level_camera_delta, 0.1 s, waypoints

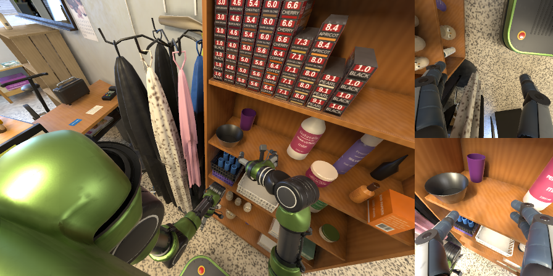R 191 465 372, 20 44 87, 98 -16 -15, 93, tips 0 -55 147, 12 56 148, -12 56 148. L 10 995 316, 0 100 0, -58 0 -82, 126, tips 0 75 145, 12 -74 147, -12 -74 147. Camera 1599, 0 71 71, 100 0 0

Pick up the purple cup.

R496473533504501514506t500496499i500502499m500502499 L500499499500500500500
